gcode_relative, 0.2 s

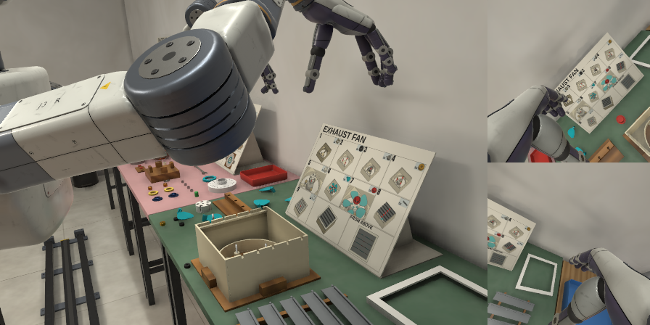R 623 -123 1260, 0 0 -100, 100 0 0, 96, tips 15 -12 123, 21 106 124, 4 106 125, -13 107 122, -28 104 102. L 551 294 1204, 0 0 -100, -100 0 0, 89, tips 15 12 123, 19 -106 124, 4 -78 121, -13 -88 122, -27 -95 107. Base. Camera 353 -762 1346, 14 95 -29, 98 -17 -8

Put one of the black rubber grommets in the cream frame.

T2 G91 G1 X0.0 Y0.0 Z0.0 A0.0 B0.0 C0.0 S71.6
T2 M100 (index) -1.6 0.0 0.0
T2 M100 (middle) 1.6 14.0 -28.4
T2 M100 (ring) 1.7 23.2 -39.3
T2 M100 (little) 4.3 35.8 -34.3
